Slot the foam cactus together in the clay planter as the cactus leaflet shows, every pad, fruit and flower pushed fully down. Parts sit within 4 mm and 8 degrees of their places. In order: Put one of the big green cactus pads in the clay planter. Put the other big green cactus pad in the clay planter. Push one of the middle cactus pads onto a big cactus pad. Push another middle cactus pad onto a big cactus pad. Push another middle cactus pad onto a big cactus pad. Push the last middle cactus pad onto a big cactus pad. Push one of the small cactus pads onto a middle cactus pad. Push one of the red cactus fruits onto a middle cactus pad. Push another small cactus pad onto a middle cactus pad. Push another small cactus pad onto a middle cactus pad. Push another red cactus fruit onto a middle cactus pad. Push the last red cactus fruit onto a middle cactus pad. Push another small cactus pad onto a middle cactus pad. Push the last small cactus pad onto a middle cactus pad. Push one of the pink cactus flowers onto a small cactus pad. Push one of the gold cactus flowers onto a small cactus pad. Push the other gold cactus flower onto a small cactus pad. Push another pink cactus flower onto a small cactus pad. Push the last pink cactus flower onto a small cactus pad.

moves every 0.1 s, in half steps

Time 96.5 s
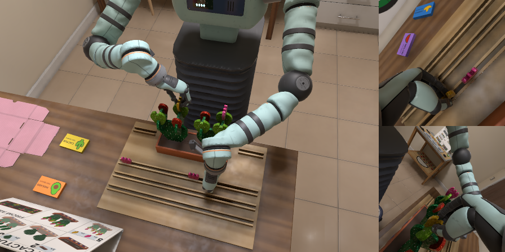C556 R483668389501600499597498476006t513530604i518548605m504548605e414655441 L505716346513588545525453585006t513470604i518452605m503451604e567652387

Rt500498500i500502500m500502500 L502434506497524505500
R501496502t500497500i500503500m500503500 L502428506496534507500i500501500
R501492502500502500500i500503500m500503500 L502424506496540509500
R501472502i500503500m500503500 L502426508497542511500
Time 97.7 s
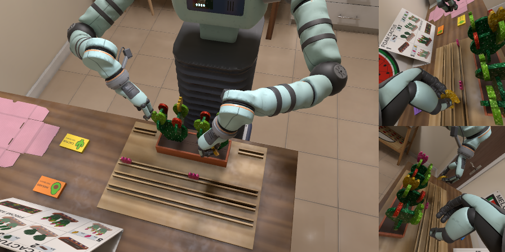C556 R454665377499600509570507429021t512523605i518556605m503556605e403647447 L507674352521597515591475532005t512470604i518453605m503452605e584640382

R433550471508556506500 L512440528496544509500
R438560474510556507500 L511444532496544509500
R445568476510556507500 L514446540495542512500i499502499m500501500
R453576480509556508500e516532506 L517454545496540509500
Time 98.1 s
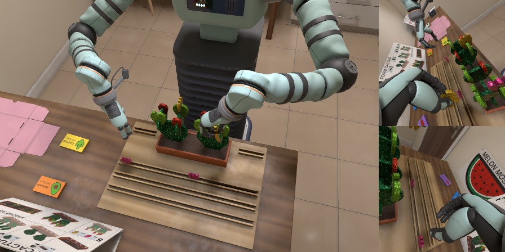C556 R440678371501598517533516407021t512523605i518556605m503556605e402649450 L509662359516599504599484501005t513470604i518453605m503452605e589637382

R460584484508556506500 L519466551498536507500
R469592488508554506500 L518486549498530507500e517514510
R476598490507552508500 L516506541500524506500
R486590494506544507500 L510516526501514504500
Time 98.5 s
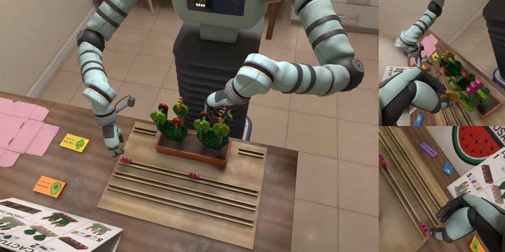C556 R432698368505597523492524403021t512523605i518556605m503556605e407657450 L513659368511599498597489478005t513470604i517453605m503452605e594639384

R494578500506532505500 L503518512501508502500
R498558501501520504500 L501510504500504500500
R501542502501512502500
R503522503 L501498504
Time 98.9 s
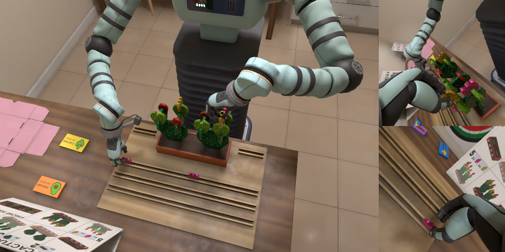C556 R431712367508596525475526407021t512523605i518556605m503556605e412662450 L513661369510599498596489474005t513470604i517453605m503452605e594641385

R503504503
hold
hold
R501506502 L502498501500500508500t499497499i500503499
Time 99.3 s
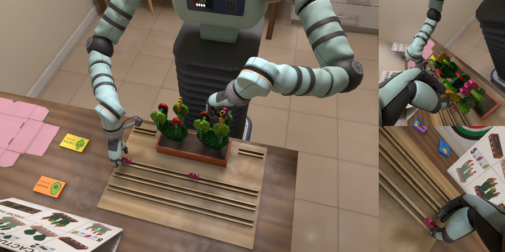C556 R431713367508596525474526407021t512523605i518556605m503556605e413662450 L513661370510599498596489475005t513470604i517453605m503452605e594641385

R501518502 L504498501503500516500
R501522502 L506500500503500516500
R502518501t500504500i500499501m500498501 L504504501502500514500
R501514502t500507500i500496501m500496501 L502510501500500508500
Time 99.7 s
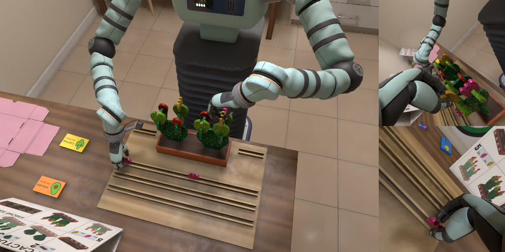C556 R431718367507596525474526407020t512523605i518556605m503556605e414664450 L514662369499600499597501474004t512470604i517453605m503452605e597646388

R501508502i500495500m500495500 L501514502
R501504502t500505500i500493500m500494500 L499514504
Rt500502499i500497499m500498499 L501512502
R501498502t501505499i500496499m500498500 L501510502
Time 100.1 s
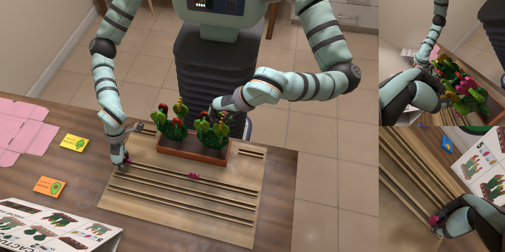C556 R431720367507596525474526407008t513530605i518550606m504550605e414664450 L514666369498600499597502474004t512470604i517453605m503452605e598649390

R501498502t500501500 L501510502500502500500
Rt500504499i500496499m500498499 L501510504
Rm500498499 L501506504
L501502502
